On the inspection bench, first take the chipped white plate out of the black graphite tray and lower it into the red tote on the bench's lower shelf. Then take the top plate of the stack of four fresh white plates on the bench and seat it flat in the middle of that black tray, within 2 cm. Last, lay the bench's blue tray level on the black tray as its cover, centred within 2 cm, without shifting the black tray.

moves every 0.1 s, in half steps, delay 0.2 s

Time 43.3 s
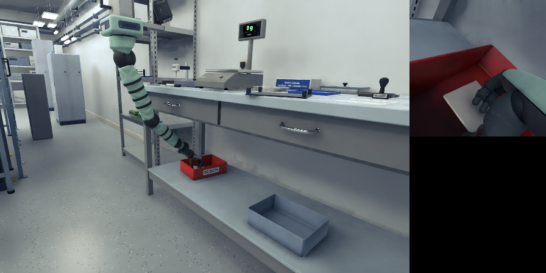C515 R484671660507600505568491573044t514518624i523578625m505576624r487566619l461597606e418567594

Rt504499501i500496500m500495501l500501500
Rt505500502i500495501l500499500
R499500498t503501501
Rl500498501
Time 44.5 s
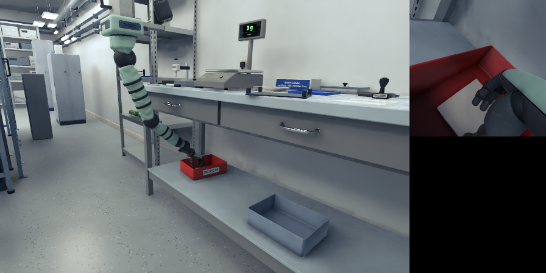C515 R484665660510599506568489572049t515515625i523578626m505578626r486579622l462596606e412570589

R494406492516508481500
R488404486517508480500l500499501
R479406476519504479500l500499501
R470410465520502480500l500498501
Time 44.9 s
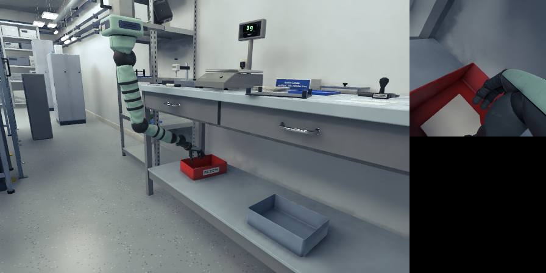C515 R482645659524596516569472566050t514514625i523579626m505579625r486579622l462595606e397574577

R464416457521502482500l501497501
R460420453521500482500
R460422450521500482500l500499500
R460424450520500483500l500501500
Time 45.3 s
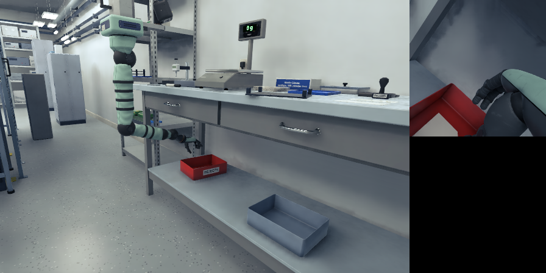C515 R475625650537588530564452560050t514514625i523579626m505579625r486579622l463590609e381574562

R461428454520500483500l500501500
R468438462518500484500l500501500
R475452471514500488500l500499500
R484468482509498495500
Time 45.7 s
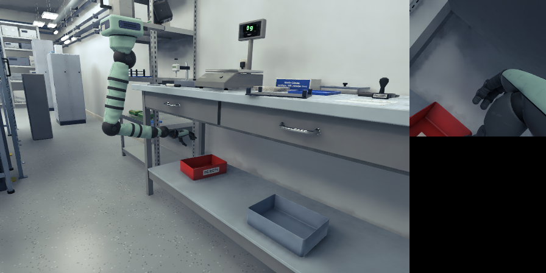C515 R468611642547579540558438553050t514514625i523579626m505579625r486579622l463589609e367570552

R495486491l500498500
R502498499502500499500
Rl500500499
Rl500500499
